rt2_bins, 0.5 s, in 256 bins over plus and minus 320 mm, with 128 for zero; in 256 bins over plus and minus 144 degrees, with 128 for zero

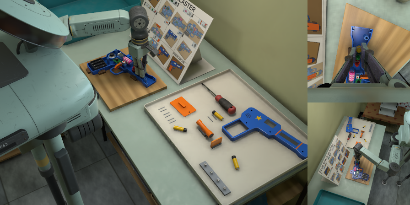R 606 192 58, 0 0 -100, -98 -18 0, 12. Base. Camera -41 -734 1004, 43 56 -71, 78 -62 -3

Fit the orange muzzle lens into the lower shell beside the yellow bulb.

0 128 128 130 128 128 128 198 128 128 128
